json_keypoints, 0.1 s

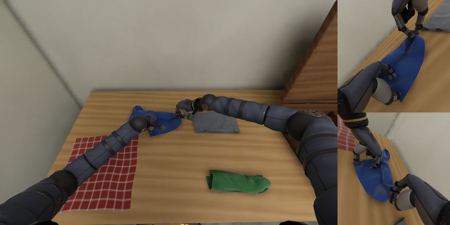R 610 -69 63, 7 8 -99, 65 75 10, 0, tips 15 42 123, 24 53 125, 6 53 124, -10 43 56, -22 41 51. L 558 90 15, 2 0 -100, -98 19 -2, 37, tips 15 -22 123, 23 -74 125, 6 -75 124, -10 -40 63, -21 -39 57. Base. Head 0 50. Camera 126 0 671, 64 0 -77, 0 -100 0
{"right": {"points": [602.1, -78.6, 182.1, 603.5, -76.7, 61.7, 616.6, -61.7, 63.8], "thumb": [15.4, 41.6, 122.6], "index": [23.8, 52.7, 124.7], "middle": [6.5, 52.7, 124.0], "ring": [-10.3, 42.6, 56.4], "little": [-22.1, 41.5, 51.2]}, "left": {"points": [554.8, 90.4, 135.0, 529.4, 95.4, 14.3, 585.7, 84.2, 15.7], "thumb": [15.3, -22.1, 123.4], "index": [23.4, -74.0, 124.6], "middle": [6.2, -74.9, 124.2], "ring": [-10.0, -40.4, 63.3], "little": [-21.0, -39.2, 56.9]}, "base": [0.0, 0.0, 0.000], "head": [0.000, 0.872]}

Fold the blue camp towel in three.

{"right": {"points": [602.8, -78.8, 181.8, 604.0, -76.8, 61.4, 617.1, -61.8, 63.4], "thumb": [16.6, 49.4, 119.7], "index": [22.8, 49.0, 123.5], "middle": [5.8, 50.3, 122.5], "ring": [-10.4, 42.7, 56.8], "little": [-21.6, 41.2, 51.7]}, "left": {"points": [555.7, 90.3, 133.8, 536.5, 94.2, 13.3, 581.0, 85.3, 14.4], "thumb": [16.3, -30.1, 122.4], "index": [23.4, -68.0, 124.6], "middle": [6.2, -68.9, 124.2], "ring": [-10.0, -40.4, 61.0], "little": [-20.5, -39.9, 55.7]}, "base": [0.1, 0.0, 0.000], "head": [0.000, 0.875]}
